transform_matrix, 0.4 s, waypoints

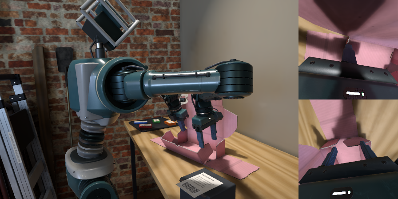R 406 -207 101, 18 2 -98, -97 -15 -18, 72. L 458 39 84, 39 6 -92, 15 -99 0, 0. Base. Camera -169 -824 404, 44 89 -14, 89 -45 -4
right matrix: 0.152 -0.972 0.176 0.406 -0.988 -0.150 0.025 -0.207 0.002 -0.178 -0.984 0.101; gripper: 0.072
left matrix: 0.909 0.152 0.389 0.458 0.140 -0.988 0.059 0.039 0.394 0.001 -0.919 0.084; gripper: 0.000
base: 0.000 0.000 0.000

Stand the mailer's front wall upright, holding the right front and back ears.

right matrix: 0.153 -0.984 0.096 0.442 -0.988 -0.152 0.012 -0.199 0.003 -0.097 -0.995 0.094
left matrix: 0.917 0.151 0.369 0.456 0.140 -0.988 0.059 0.040 0.374 -0.002 -0.927 0.071
